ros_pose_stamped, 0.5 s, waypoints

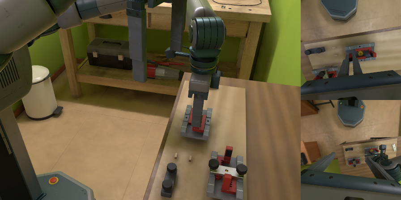R 596 88 351, 0 0 -100, 0 100 0, 128. L 625 254 90, 0 0 -100, -28 96 0, 13. Base. Camera 836 -337 608, -42 69 -59, 85 52 -1
right_pose: {position: {x: 0.5964, y: 0.0885, z: 0.3510}, orientation: {x: 0.000, y: -1.000, z: 0.001, w: 0.001}}
right_gripper: {position: 0.1280}
left_pose: {position: {x: 0.6253, y: 0.2537, z: 0.0900}, orientation: {x: 0.142, y: -0.990, z: 0.000, w: 0.000}}
left_gripper: {position: 0.0127}
base: {forward: 0.0000, left: 0.0000, turn_left: 0.000}

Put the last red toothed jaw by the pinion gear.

right_pose: {position: {x: 0.5962, y: 0.0885, z: 0.3511}, orientation: {x: 0.000, y: -1.000, z: 0.001, w: 0.000}}
left_pose: {position: {x: 0.6255, y: 0.2545, z: 0.0842}, orientation: {x: 0.142, y: -0.990, z: 0.000, w: 0.000}}
left_gripper: {position: 0.0000}
